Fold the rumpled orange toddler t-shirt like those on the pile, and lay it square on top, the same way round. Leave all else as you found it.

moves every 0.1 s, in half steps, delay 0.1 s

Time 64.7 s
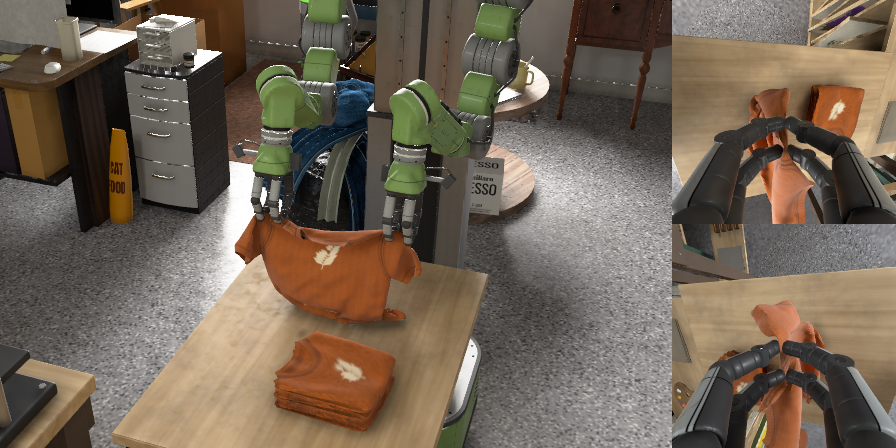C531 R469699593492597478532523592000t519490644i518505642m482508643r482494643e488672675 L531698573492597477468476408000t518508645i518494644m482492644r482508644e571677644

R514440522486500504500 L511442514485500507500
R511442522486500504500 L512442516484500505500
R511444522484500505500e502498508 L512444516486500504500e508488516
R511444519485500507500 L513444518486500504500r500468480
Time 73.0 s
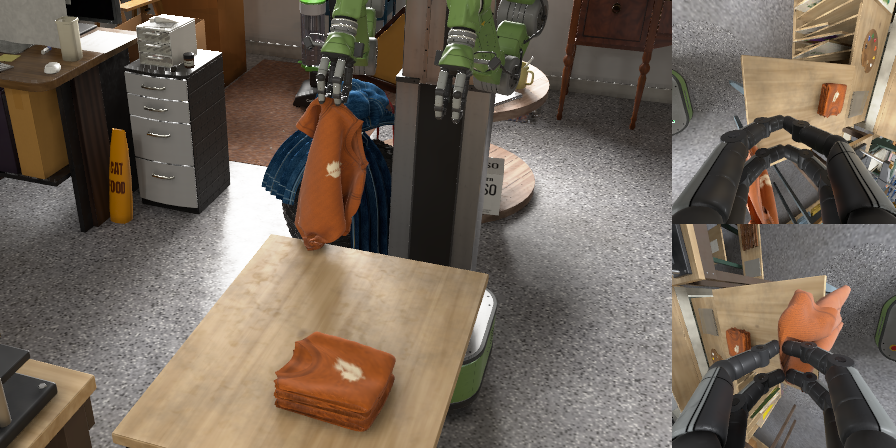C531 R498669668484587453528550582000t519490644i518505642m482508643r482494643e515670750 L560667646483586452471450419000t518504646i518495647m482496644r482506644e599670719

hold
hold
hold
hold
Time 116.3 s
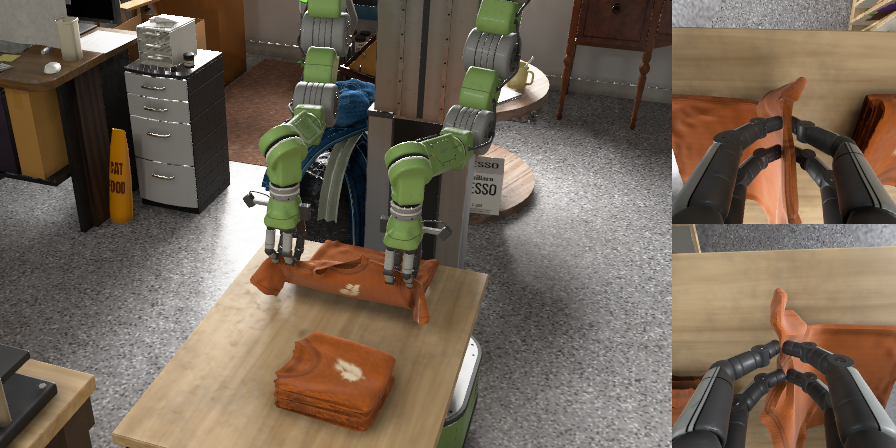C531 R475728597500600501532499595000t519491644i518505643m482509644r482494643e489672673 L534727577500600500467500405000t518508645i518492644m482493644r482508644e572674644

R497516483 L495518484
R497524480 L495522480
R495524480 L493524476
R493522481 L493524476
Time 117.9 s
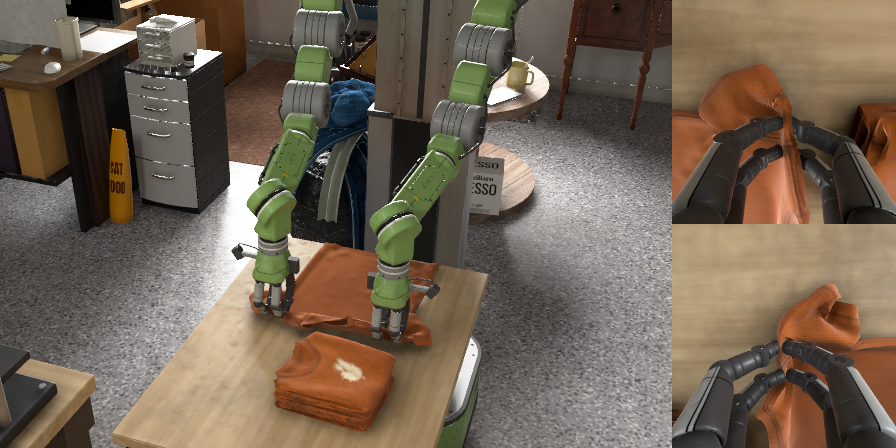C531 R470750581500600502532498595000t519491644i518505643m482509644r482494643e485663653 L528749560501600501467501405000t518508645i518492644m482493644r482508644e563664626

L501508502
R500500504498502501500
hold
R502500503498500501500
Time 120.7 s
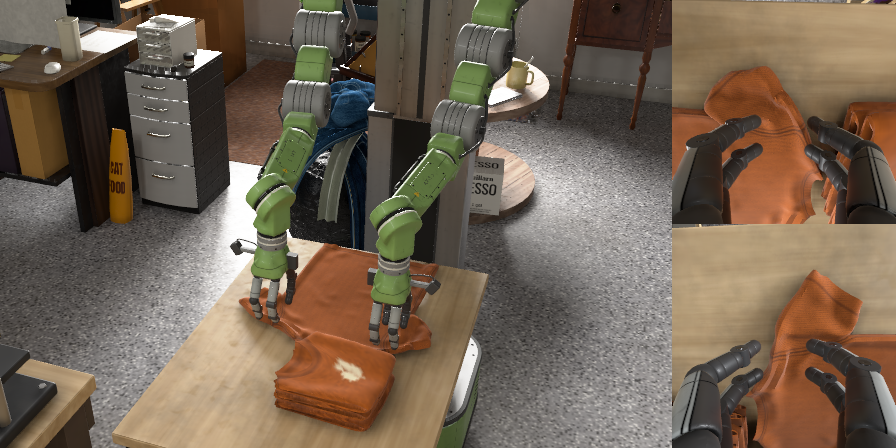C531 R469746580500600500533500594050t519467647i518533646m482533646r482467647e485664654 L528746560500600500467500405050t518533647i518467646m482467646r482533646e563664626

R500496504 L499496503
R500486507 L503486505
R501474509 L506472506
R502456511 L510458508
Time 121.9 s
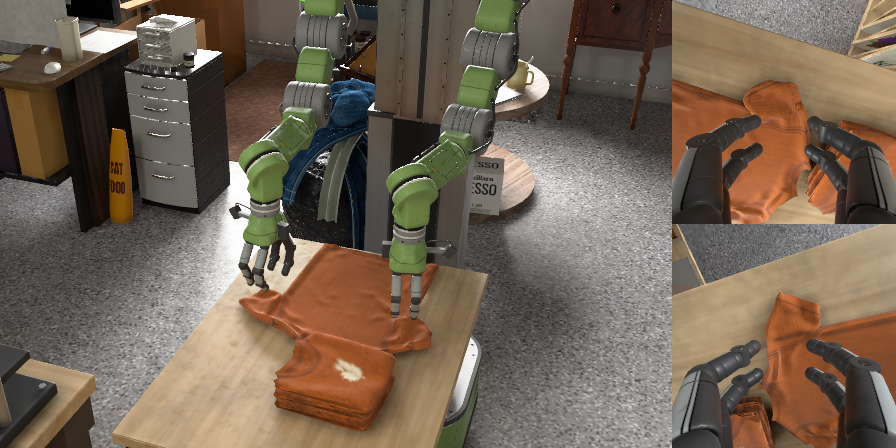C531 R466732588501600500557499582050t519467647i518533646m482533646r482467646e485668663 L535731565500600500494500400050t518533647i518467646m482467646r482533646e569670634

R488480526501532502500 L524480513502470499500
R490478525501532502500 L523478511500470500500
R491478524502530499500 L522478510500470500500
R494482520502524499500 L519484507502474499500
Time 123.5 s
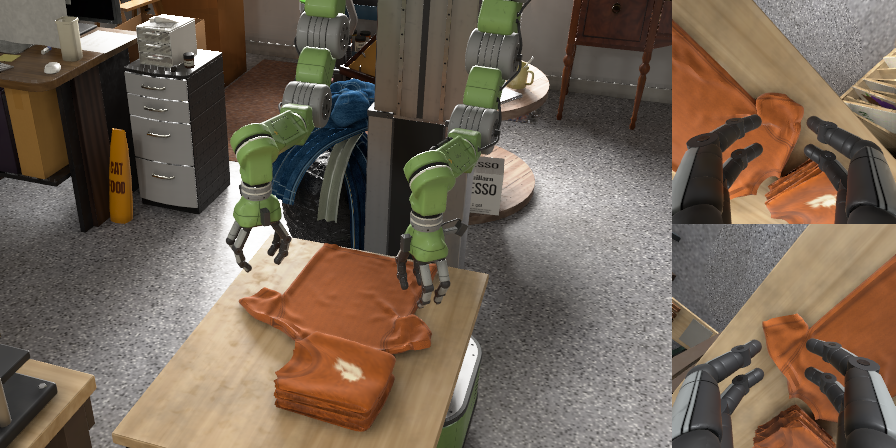C531 R462727596501600500590499544049t519468647i518533647m482532646r482467647e484671670 L543726567500600500540500408049t518532647i518467647m482467646r482533646e573671638

R496512509500534500500i500499499 L508510502500470500500
R498510508500536500500i500499500 L509512504500470500500i500499501m500499501
R498510508500536500500 L509512504500470500500
R498510508500534500500t500501500i500499500m500499500r500501500 L508510502500472500500i500501500m500501500r500499500
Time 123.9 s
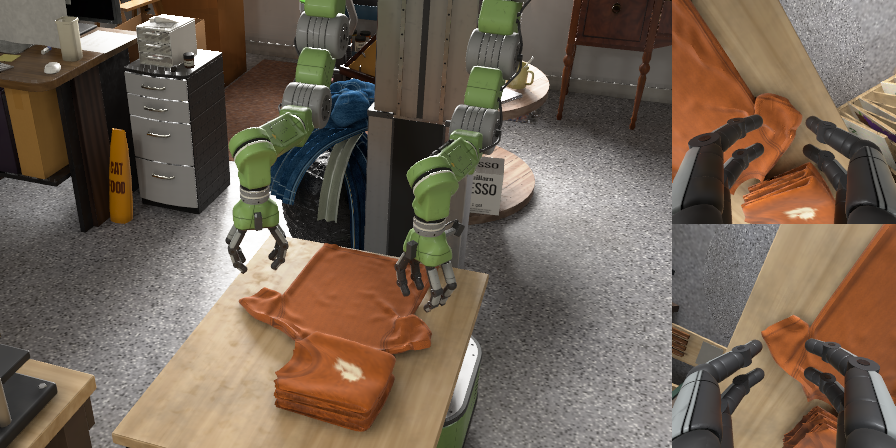C531 R460730597501600500599499517047t519469647i518532647m482532647r482468647e484672671 L544729568500600500562500421047t518531646i518468647m482469647r482531646e574672639

R496510509500534500500 L508510502498472501500r500499500
R495510508498534501500 L507512503498470501500i500502500m500501500
R496512505498536501500r500501500 L507512503500470500500t500499500i500501500
R497514507500536500500 L507512503500472500500t500499500
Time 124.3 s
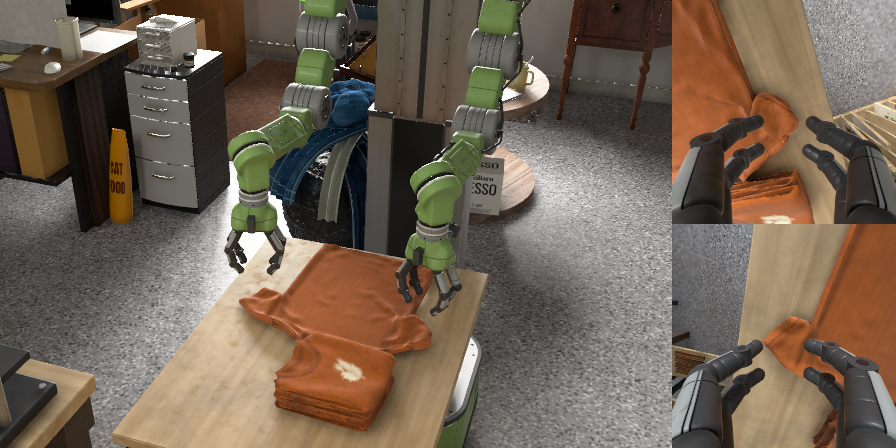C531 R459732598501600500600499492045t519469647i518531647m482531647r482469647e484673672 L546732568500600500577500436046t518531646i518470647m482469647r482530646e575672640

R494512506500534500500r500501500 L507512500500472500500t500499500
R493512507500534500500t500501500i500499500m500499500 L507512500500470500500i500501500m500501500
R495512508500534500500r500501500 L505510501500470500500t500499500
R498510508500534500500 L507510503500470500500
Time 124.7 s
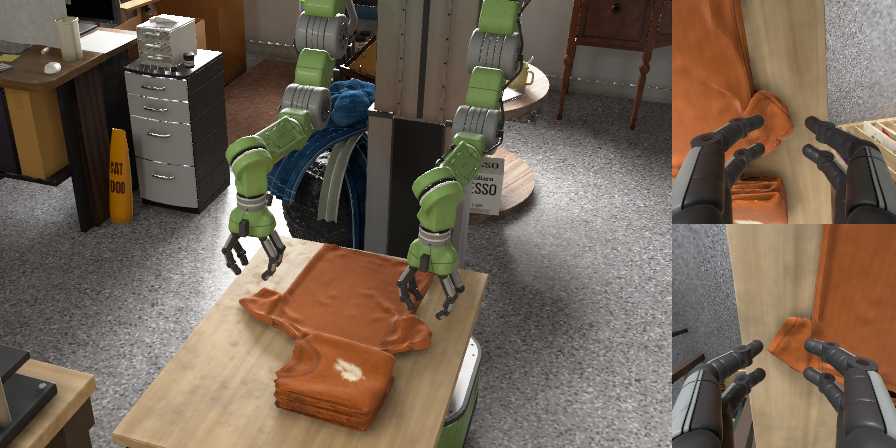C531 R458736599501600500594499467044t519470647i518530647m482530647r482470647e484673672 L547735568500600500589500454044t518530646i518470647m482470647r482530646e575672640

R498508508500536500500i500499500m500499500r500501500 L508510502500470500500r500499500
R496510509500536500500 L507512500500470500500i500501500m500501500r500499500
R495512508498534501500t500501500m500499500r500501500 L507512500500472500500t500499500
R495516508498534501500 L505512501498472501500r500499500
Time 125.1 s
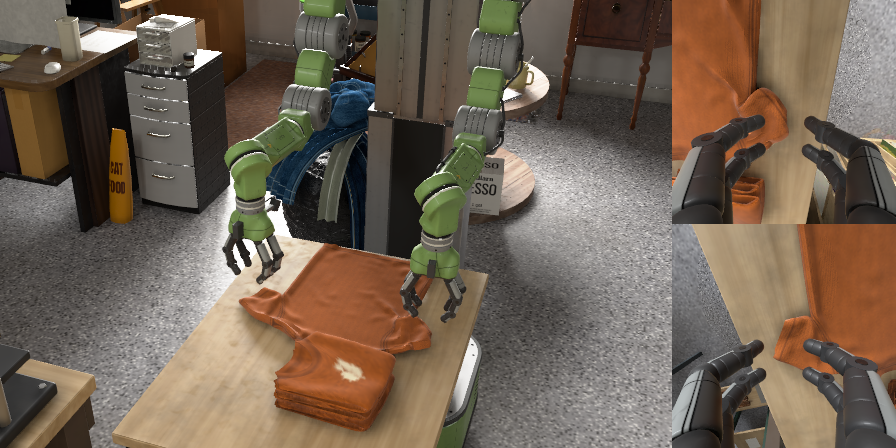C531 R457738601501600500583499444043t519470647i518530647m482530647r482470647e484674673 L548738568500600501597500474043t518530647i518471647m482471647r482530646e576673640

R497528507500534500500 L504524502498476501500
R498542504500530500500 L504534502499482498500
R499540503500524500500 L504532502500488500500
R500528504499518498500 L504522502500492500500
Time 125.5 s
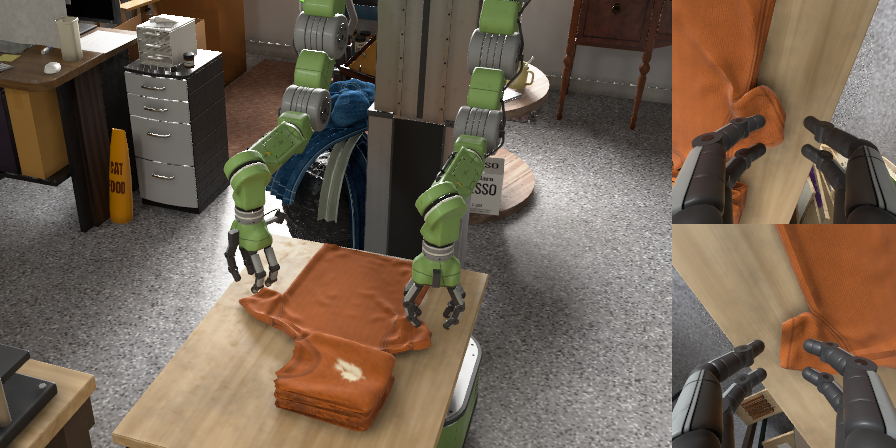C531 R456745601501600500567499426042t519471647i518529647m482529647r482471647e484675674 L549743568500600500599500490041t518529646i518471647m482471647r482529646e576673640

R499512503497510499500 L503510501
hold
hold
hold
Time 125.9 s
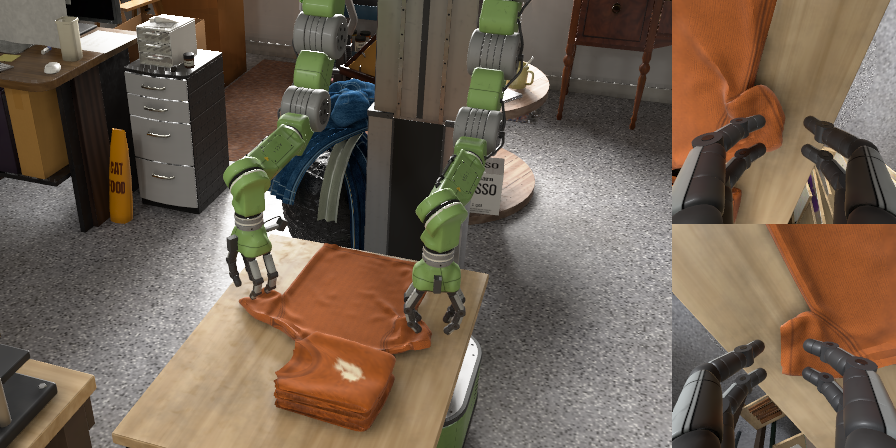C531 R456748601501600499562499422042t519471647i518529647m482529647r482471647e483675674 L550746568500600501600500493041t518529646i518471647m482471647r482529646e576673639

R501512502 L501516502
R502524499 L501532502
R503526501 L500534504
R501520502 L501524502
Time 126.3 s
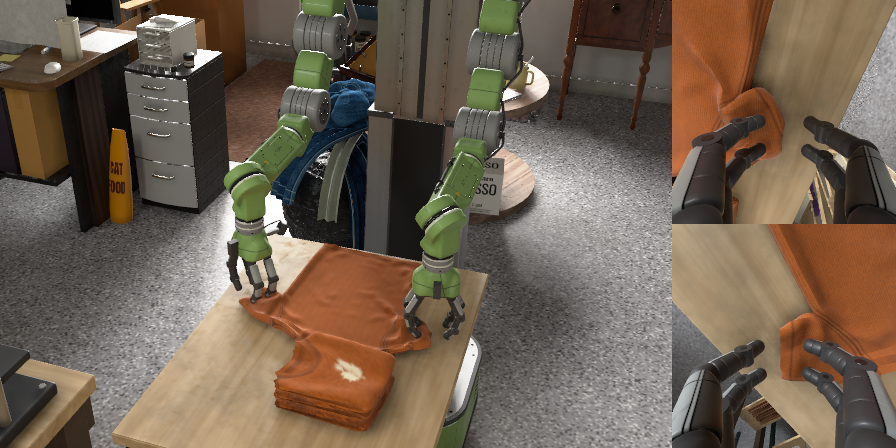C531 R456751601501600499563499422042t519471647i518529647m482529647r482471647e483675673 L550750568500600501600500493041t518529646i518471647m482471647r482529646e576673639

R499514503 L502518503
R499508503t500503500i500497500m500497500r500503500 L502510503t500497500i500503500m500503500r500498500
R502508503t500503499i500496499m500496499r500504499 L500510504i500505499m500504499r500496499
R503508501t500509498i500487497m500487497r500513497 L499510503t500491498i500513497m500513497r500487497
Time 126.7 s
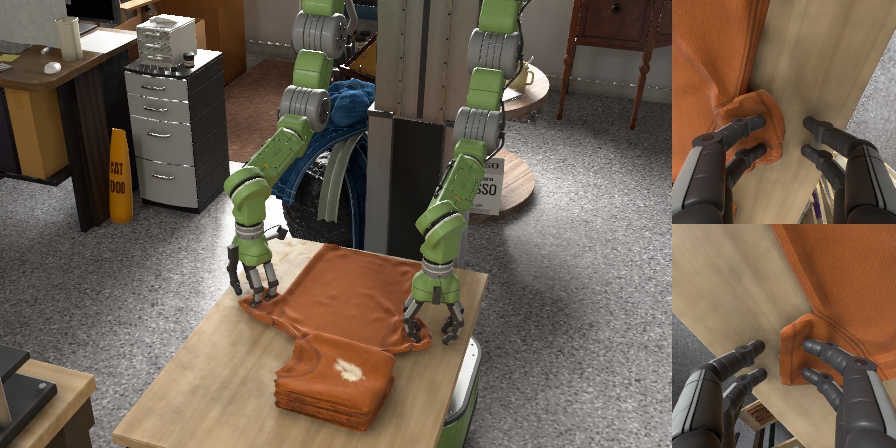C531 R456753601501600498563498422040t519473647i518529646m482528646r482472647e483675673 L549752568499600500600501493039t518527646i518473646m482472646r482528646e576673638

R503508501503500501500t500504500i500496500m500496500r500504500 L499508503t500496500i500504500m500504500r500496500
R503506501t500503501i500498502m500498502r500503501 L498506504t500496499i500504500m500504500r500496500
R504504502t500502501i500499502m500499502r500500501 L498504504t500489497i500514497m500514497r500485496
R505506501t500504501i500498502m500498502r500503501 L498506504t500497501i500500502m500500502r500498501
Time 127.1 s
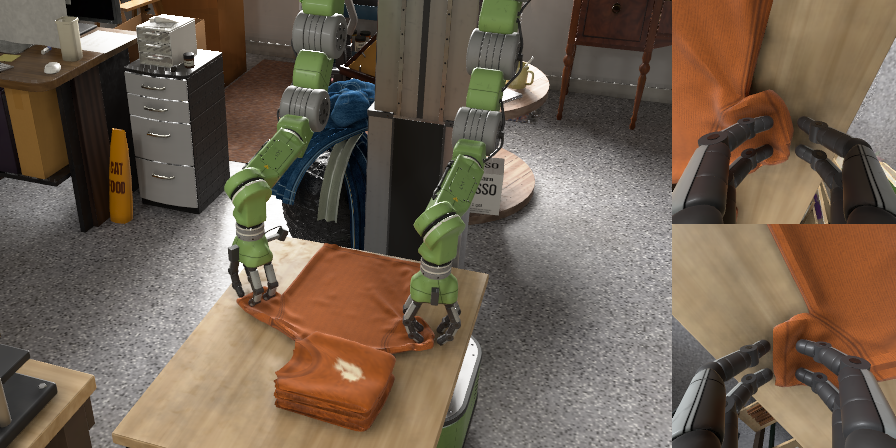C531 R457753600501600499563498422027t519478646i518521645m482520645r482479646e483674672 L549753568500600500600501492023t518521645i518481644m482481644r482521645e575673638

Rt500505500i500497501m500497501r500504500 L498504504t500499502i500500503m500500503r500499502
R504508502t500506498i500494498m500494498r500508497 Lt500498500i500503500m500504500r500495499
R504508500t500517493i500479491m500479491r500523490 L498504504t500485494i500519492m500520492r500477490
R504506500t500524488i500467483m500467483r500533482 L498506504t500475487i500531482m500532482r500465480
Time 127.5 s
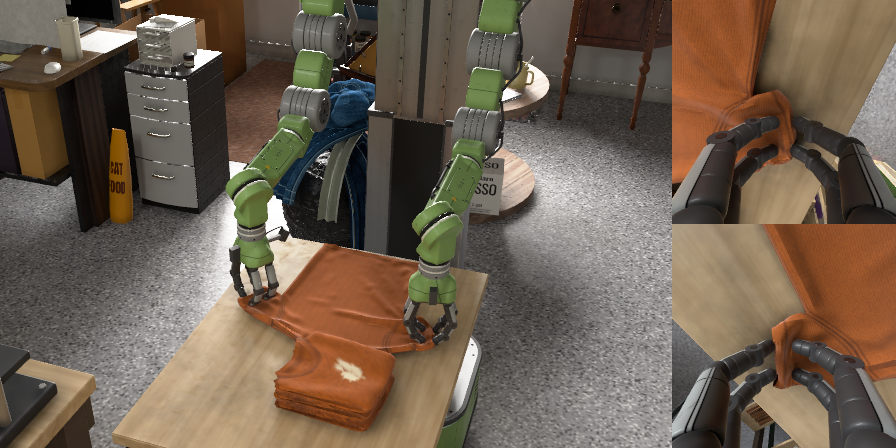C531 R457754600501600499563498422014t519485645i518515644m482514644r482485645e483674672 L548753568500600500600500492010t518515645i518489644m482488644r482513645e575673638

R504502500t500521489i500471484m500471484r500529484 Lt500479489i500528484m500529483
R504498500m500473485 Lr500472484
Rt500519490i500475486r500527485 L498502504
R502500499
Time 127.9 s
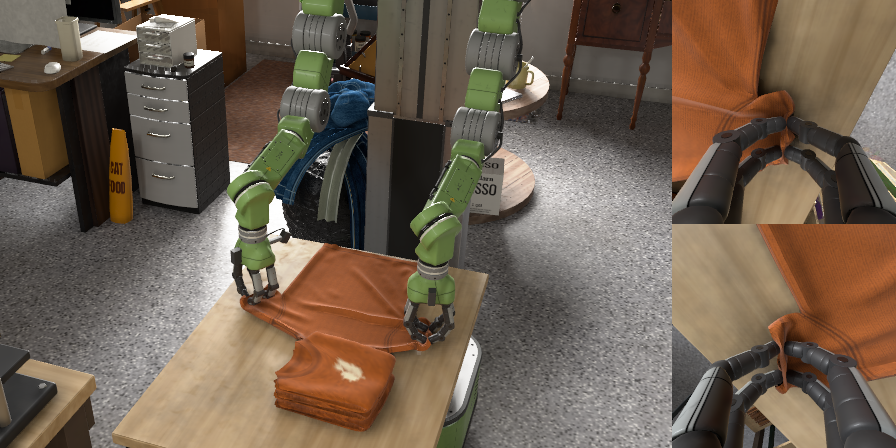C531 R458754599501600499563499422000t519491643i518506642m482508642r482492642e483674671 L547753568500600500600500492000t518510643i518495642m482492643r482508643e575673638

Ri500474485m500472484r500528484 Lt500480490m500529483
Rt500520490 Lr500471483
hold
Rt500520489m500472483r500529483 Lt500480489i500527484m500530482
R501500502t500521489i500473484m500471483
R503494501
R503488501 Lr500470482
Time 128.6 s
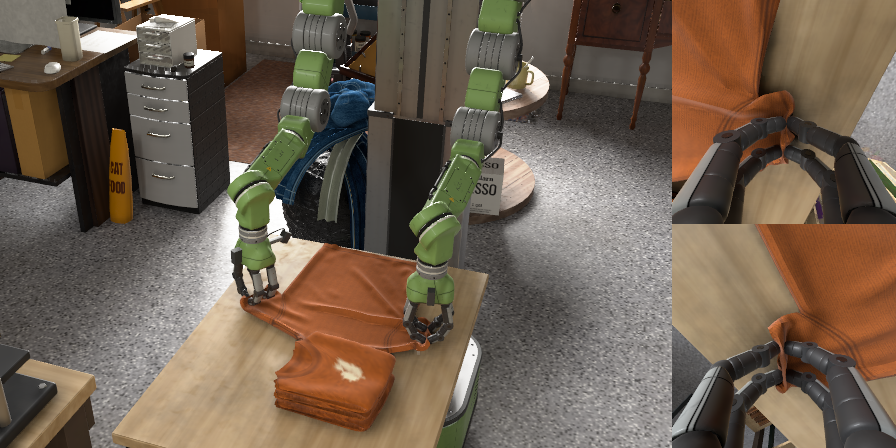C531 R458754599501600499563499422000t519491644i518506643m482507643r482492643e483674671 L547753568500600500600500492000t519509644i518494642m482492644r482507643e575673638

R504482500500498500500t500521488i500472483m500471482r500530482 L499502503i500527483
R503478498 L499502503501500502500t500479489
R507476496500496500500
R510476497500494500500 L502500503502500503500
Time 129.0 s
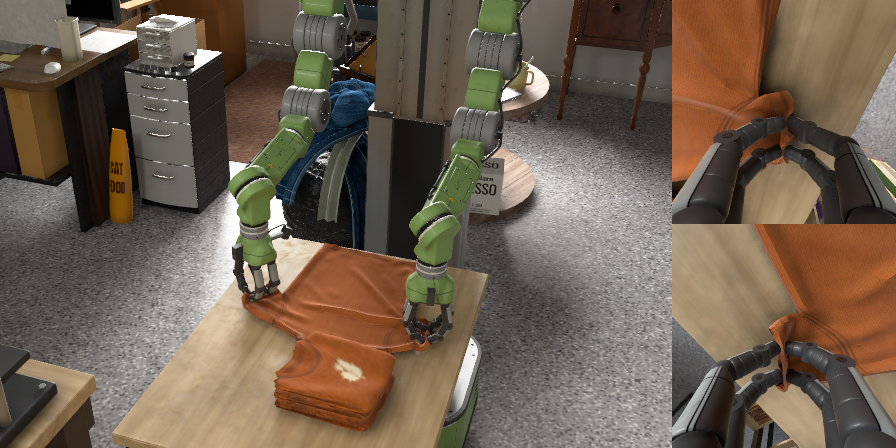C531 R459751599501600499563499423000t519492644i518507643m482507644r482492643e484674671 L547753568500600500600500492000t519509644i518495642m482492644r482507643e575673638

R512474497500492500500 Lt500479488
R514472496500490500500 L502500503502500503500i500528483m500531481
R519472493500488500500 L502500503500500504500
R523472491500486500500 L504500502500500504500
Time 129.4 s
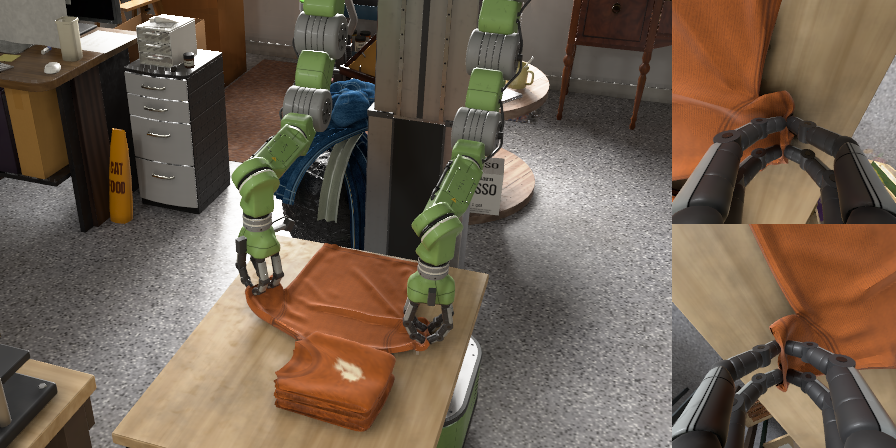C531 R461745598501600499568499426000t519492644i518507643m482507644r482492643e485674672 L547753568498600501600502492000t519509644i518494643m482492644r482507644e575673638

R527472491500482500500 L501498502503500505500
R531472493500480500500 L501498502503500505500
R537476492500478500500 L498498501501500506500
R539476488500474500500 L498496501501498506500
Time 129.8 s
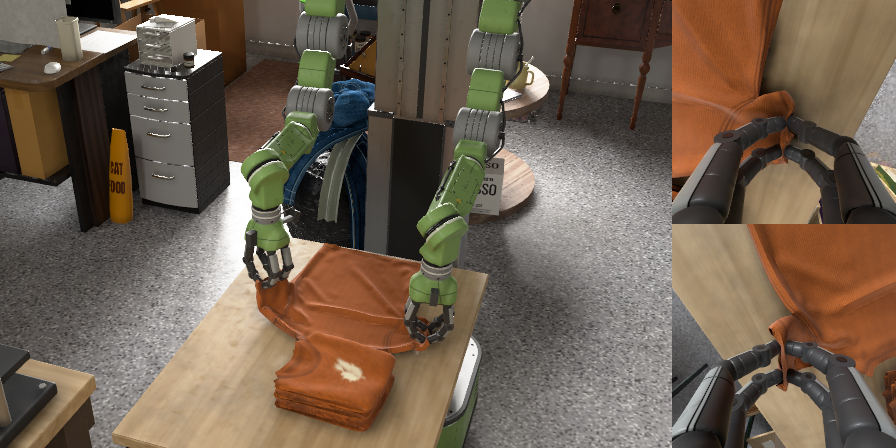C531 R466740596501600499576499435000t519492644i518507643m482507644r482492643e486674671 L547753568494600502600506492000t519509644i518495643m482492644r482507644e576673638

R543480486502472499500 L501496502
R543482483500472500500 L501496502501500506500
R543486483500470500500 L501496502501502506500
R546488484500468500500 L501496502501500506500
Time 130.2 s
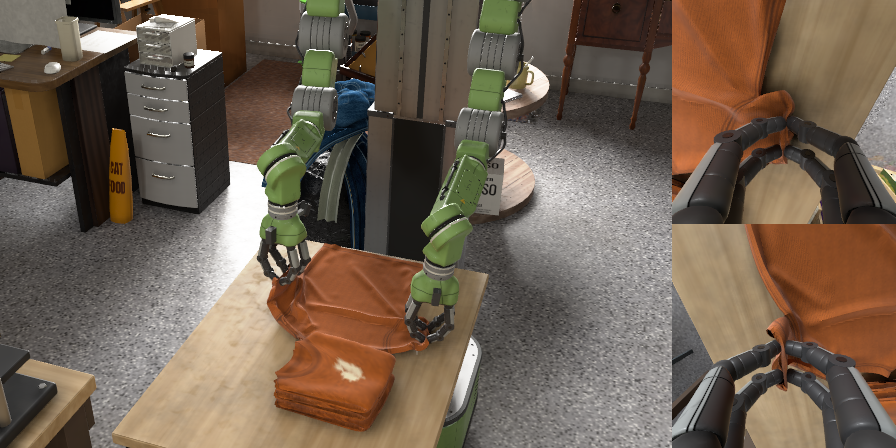C531 R475736592501600499587499451000t519492644i518507643m482507644r482492643e489673669 L547752568490599503599510493000t519509644i518495643m482492644r482507644e577673638

R548492483500468500500 L500496504503500505500r500470481
R548496483500468500500 L500496504503500505500
R548502483499470498500 L501494502501500506500
R548506483499470498500 L501494502501500506500
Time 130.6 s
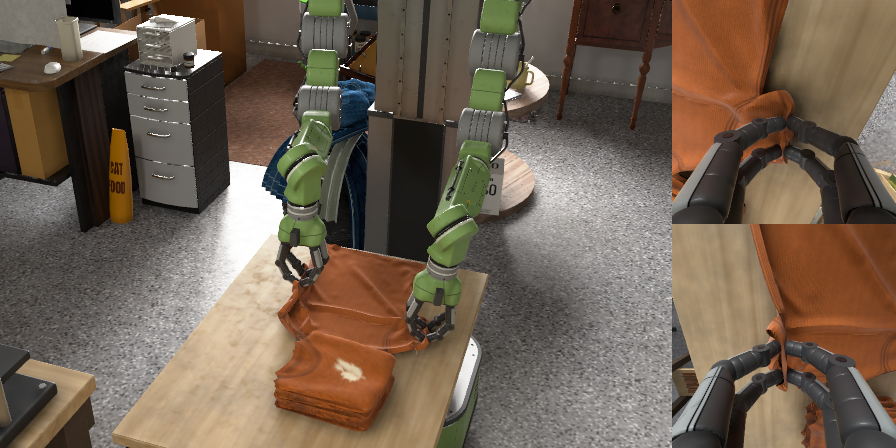C531 R485734588500600500596500473000t519492644i518507643m482507644r482492643e492671666 L547752568486599505599514493000t519509644i518495643m482492644r482507644e578673637

R544510487500472500500 L501496502501500506500
R539512488500474500500 L499498503501500506500
R536516490499476498500 L501498502503500505500
R530518491499480498500 L501496502503500505500
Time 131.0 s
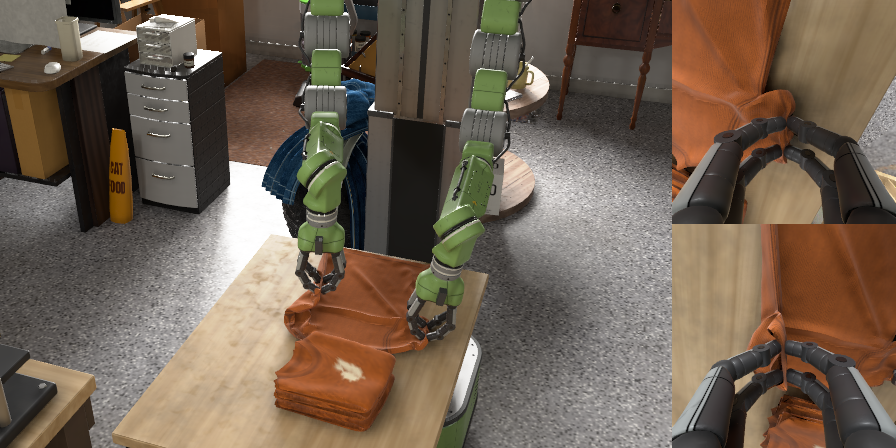C531 R495737585501600500600499493000t519492644i518506643m482507644r482492643e495670663 L547751568482598506598519493000t519509644i518495643m482492644r482507644e578673637

R529520494500482500500
R526520493500484500500 L499496503500500504500
R522522494499486498500 L499496503500500504500
R515520493497488499500 L501496502500500504500
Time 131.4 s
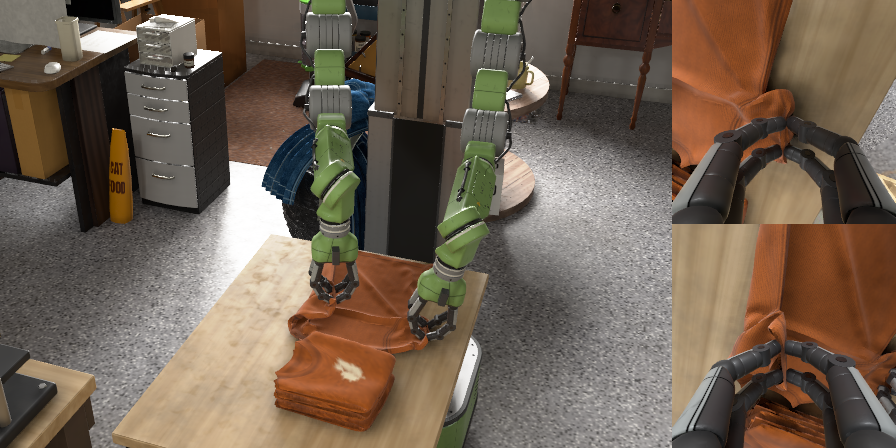C531 R501741583501600501600499507000t519492644i518506643m482507644r482492643e497669660 L547751568479597508597522494000t519509644i518495643m482492644r482507644e579673637

R510522497498492501500
R509522499500494500500i500472483 L499498503501500502500
R507520500500496500500 L499498503501500502500
R505518501499496498500 L499498503501500502500
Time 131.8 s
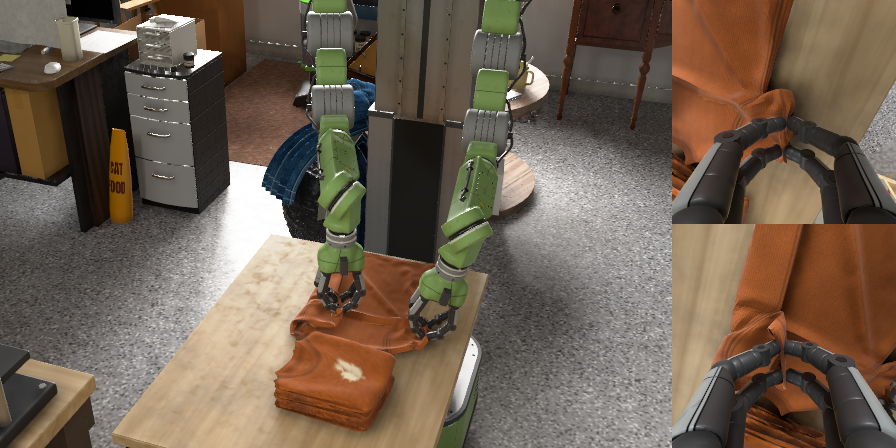C531 R504746582501600501599499513000t519492644i518506643m482507644r482492643e498667658 L547750568477597508597524494000t519509644i518495643m482492644r482507644e579673637

R502514499
R501514502 L501496502
R500508500
hold
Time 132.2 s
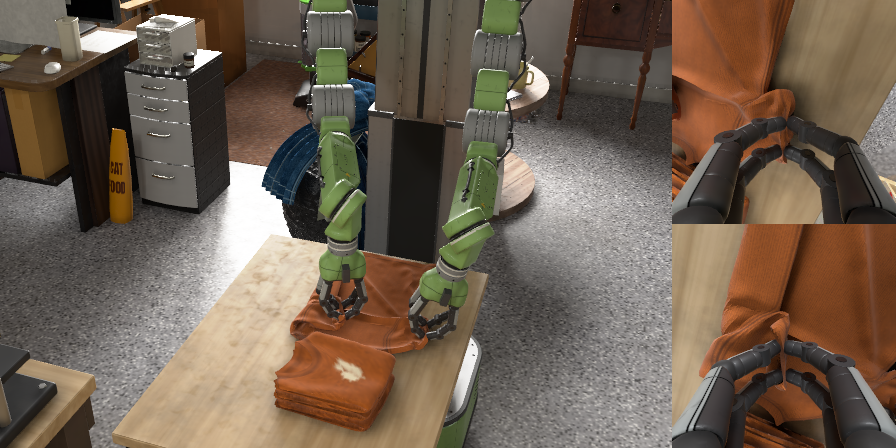C531 R505750581501600500599499515000t519492644i518506643m482507644r482492643e499667656 L547750568476597509597525494000t519509644i518495643m482492644r482507644e580673637

hold
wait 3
L498498504
hold
hold
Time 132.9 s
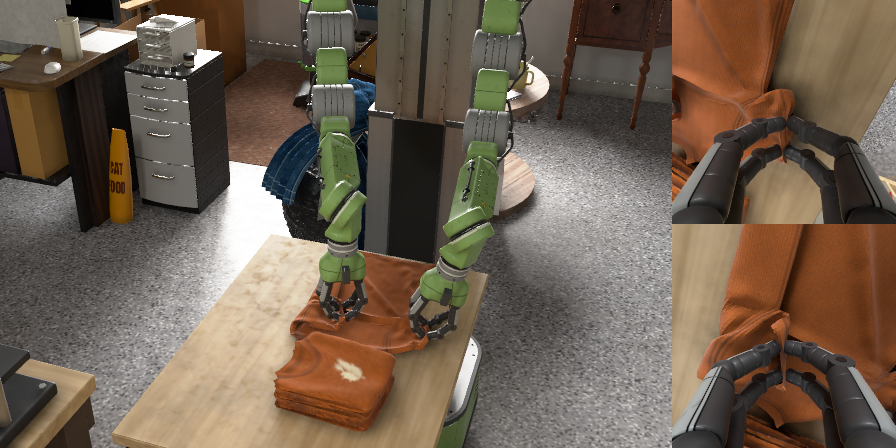C531 R505750581501600500599499515000t519492644i518506643m482507644r482492643e499667656 L547750568476597509597525494000t519509644i518495643m482492644r482507644e580673637

hold
hold
R499498503
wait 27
Lt500478488
hold
hold
hold
hold
hold
hold
hold
hold
hold
hold
R505498504t499520489i500473484m500472483r500529483
R508496505t499511495i500484493m500483492r500518492
R510494505t499495500i500505501m500504500r500497500
R510494505t499493502i500509504m500508503r500493503
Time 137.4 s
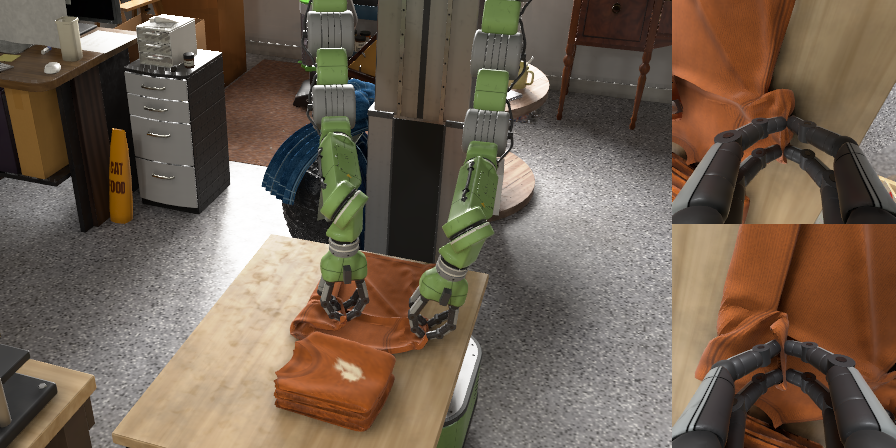C531 R505750581501600500599499515000t519491645i518506643m482508644r482492644e499667656 L547750569476597509597525494000t519509645i518495643m482492644r482507644e580673637

R510492505t500486502i500517504m500516503r500485503
R509490504t500484502i500519503m500519503r500481503
R505488501m500513501r500487501
R501486502r500493500
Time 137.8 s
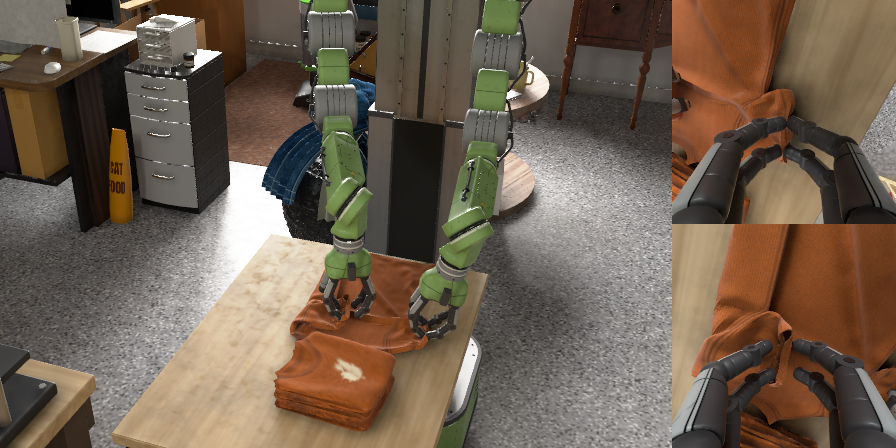C531 R508749582501600500599499515028t518477647i518521647m482521647r482479647e500667657 L547750569476597509597525494000t519509645i518495643m482492644r482507644e580673637

R499478503
R499476503
R501482502
R500494504501500502500
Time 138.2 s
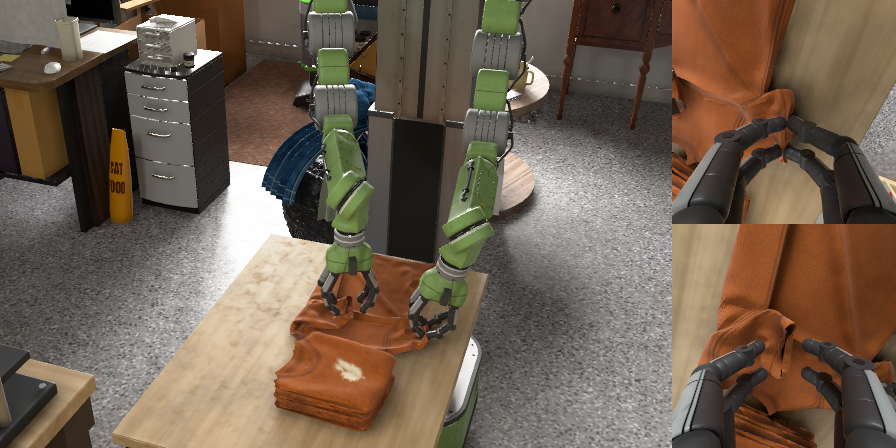C531 R508745582501600500599499515040t518472647i518528647m482528647r482472647e500668658 L547750569476597509597525494000t519509645i518495643m482492644r482507644e580673637

hold
hold
hold
hold
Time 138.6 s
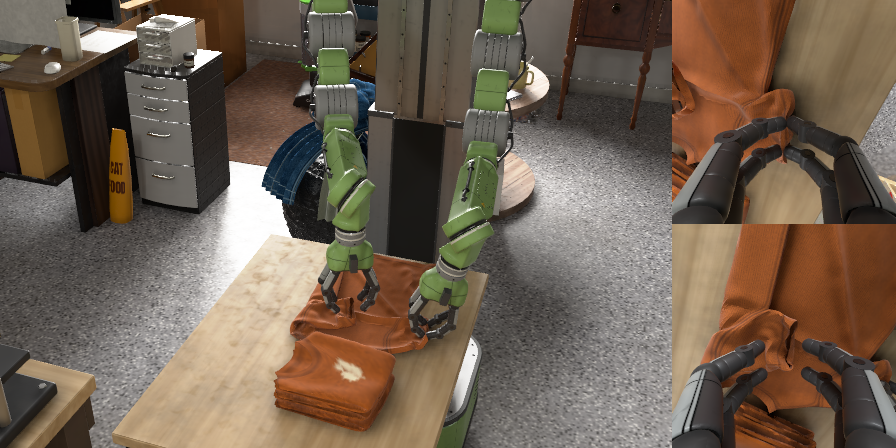C531 R508744582501600500599499515041t518472647i518528647m482528647r482472647e500667658 L547750569476597509597525494000t519509645i518495643m482492644r482507644e580673637

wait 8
R497484507500502500500
R496468512500504500500
R494456525500508500500
R494456536500510500500t500501500i500499500m500499500r500501500
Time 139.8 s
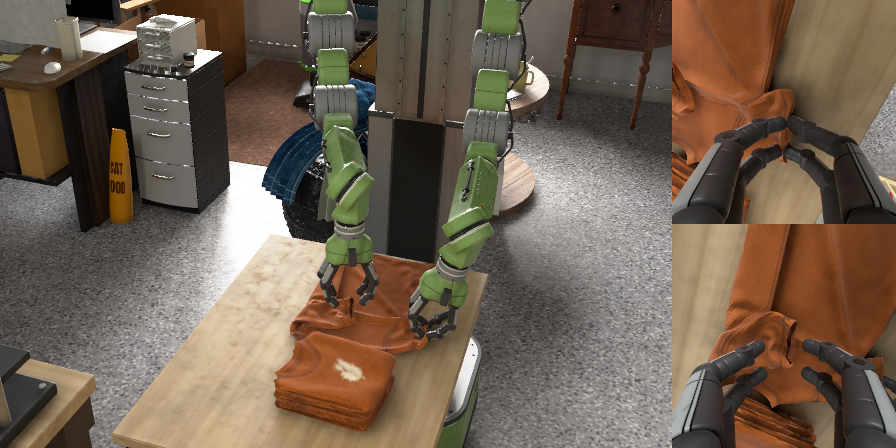C531 R507741583501600500599499514041t518472647i518528647m482528647r482472647e500668660 L547750568476597509597525494000t519509645i518495643m482492644r482507644e580673637

R496472554500514500500
R498490567500514500500i500498499m500498499
R498502574502514499500t500501500r500501500
R497502572502514499500
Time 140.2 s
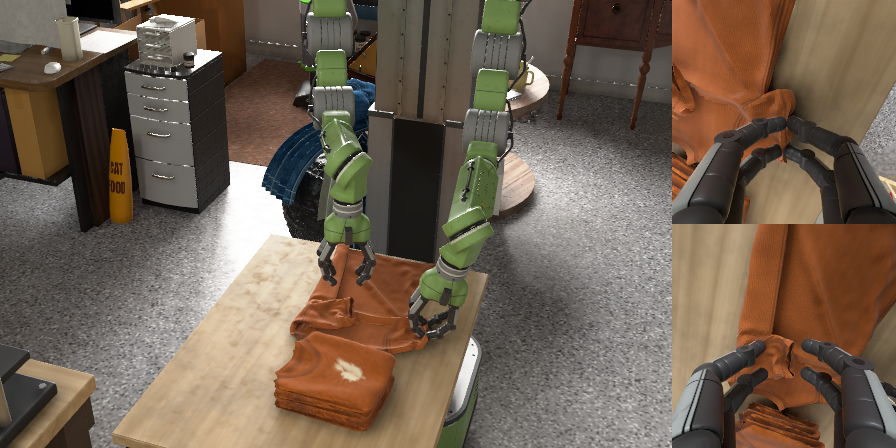C531 R507735593501600499600499505039t518473647i518527647m482527647r482473647e499673671 L547750569476597509597525494000t519509645i518495643m482492644r482507644e580673637

R497502572500516500500t500505499i500494499m500494499r500506499
R498500574501516502500t500502500i500498501m500499501r500502500
R500500573503514501500t500504499i500496500m500496500r500505499
R498500574502514499500t500501500i500500501m500500501r500501500
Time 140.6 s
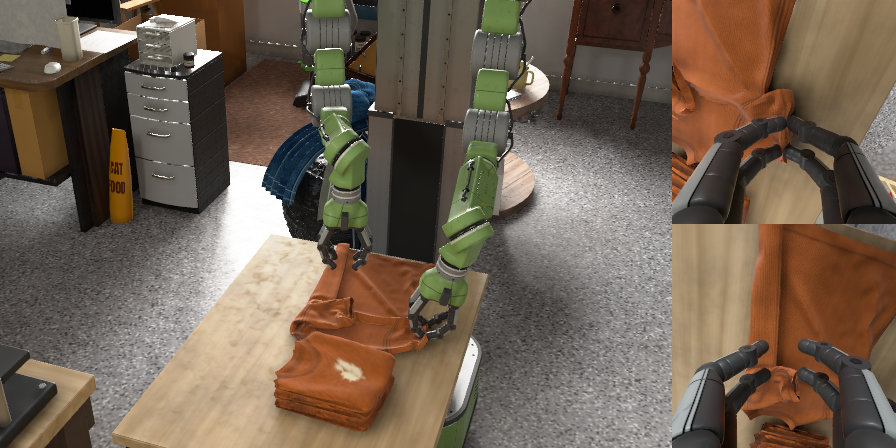C531 R506735609501600499600499493032t518476647i518524647m482524646r482476646e497678685 L547750569476597509597525494000t519509645i518495643m482492644r482507644e580673637

R497500577502514499500t501500500r500500501
R496502578500514500500t500500501i500499500m500499500r500500501
R499502575500514500500i500500499m500500499
R503506573502514499500
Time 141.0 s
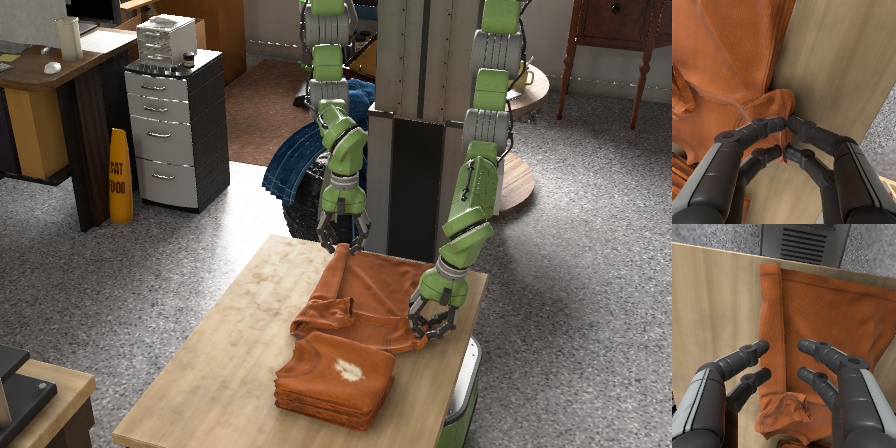C531 R505735623501600499599499484030t519477647i518523647m482523647r482477647e496680700 L547750569476597509597525494000t519509645i518495643m482492644r482507644e580673636

R507516569503512501500m500501500
R508524563501508502500t500500499
R508524551500504500500i500500501
R505518539500504500500 L500498500
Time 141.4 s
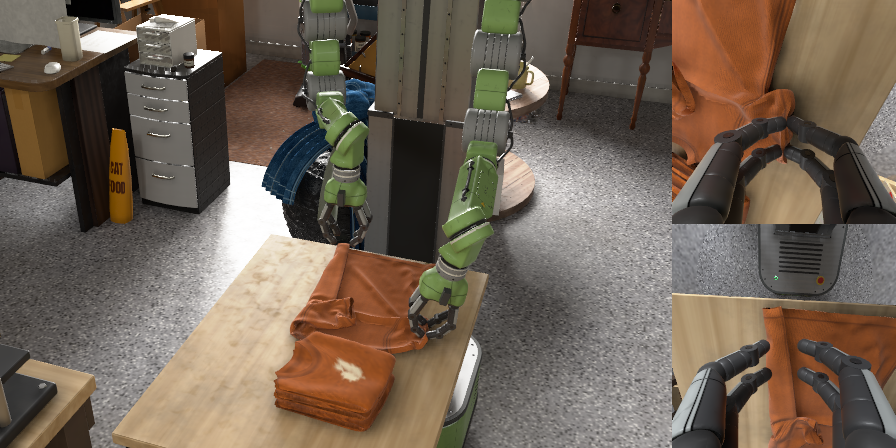C531 R506739639500600499597500475030t518477647i518523646m482523646r482477647e494679714 L547750569476597509597525494000t519509645i518495643m482492644r482507644e580673636

R504510521
R501502509
hold
hold
R501500502
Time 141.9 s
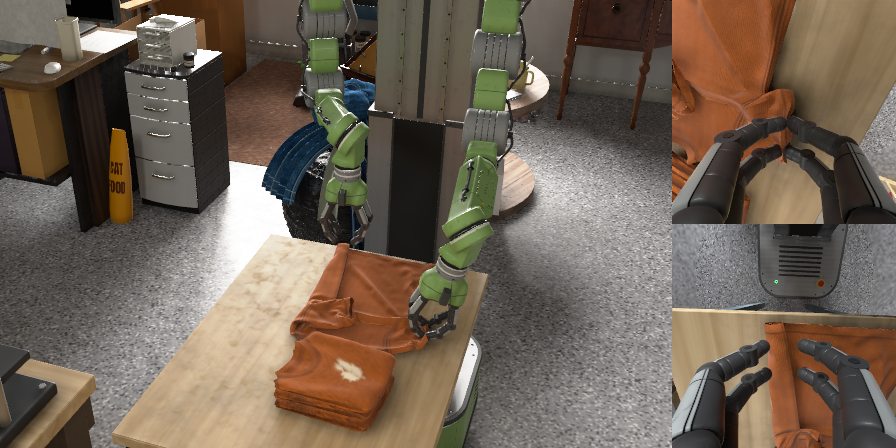C531 R507741642500600500596500474030t518477646i518523647m482523646r482477647e493679719 L547750568476597509597525494000t519509645i518495643m482492644r482507644e579673636

hold
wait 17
R502504499500500496500t500499500r500499499
R503510498497502490500t500498500i500501499m500501500r500498499 Lr500469481
R503518498494504487500
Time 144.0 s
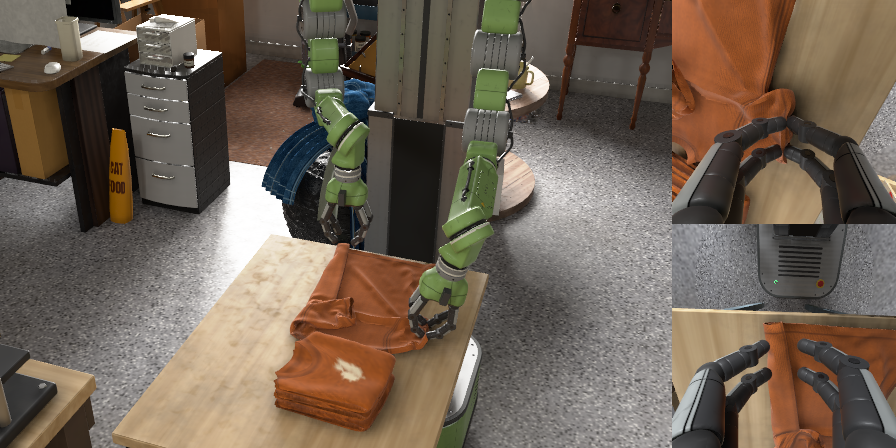C531 R507741642502600500596498474030t518477646i518523647m482523646r482477647e493679719 L547750568476597509597525494000t519509645i518495642m482492644r482507644e579673636

R504522500495504484500i500502500r500498500
R504520500496504486500m500501500 Lm500532480
R504516500495502489500
R502516499
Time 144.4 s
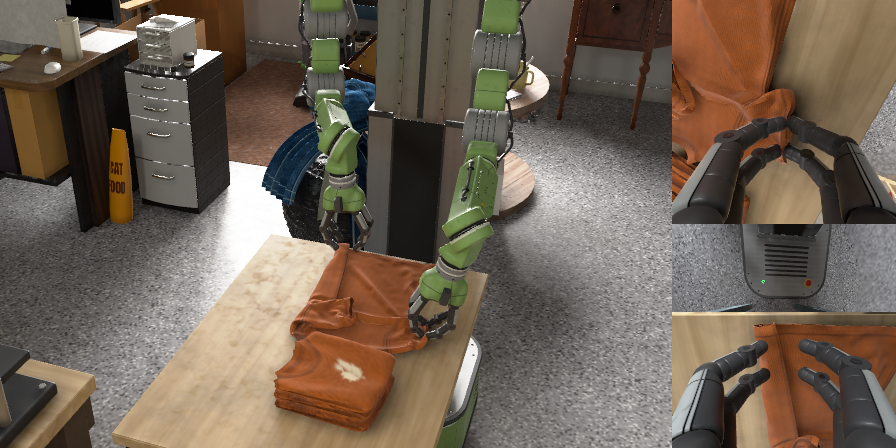C531 R508745641511599497595489472033t518475646i518524646m482524647r482475646e494679721 L547750568476597509597525494000t519509645i518495642m482491644r482507644e579673636

R500520500
R500520500
R501518502
R500512500
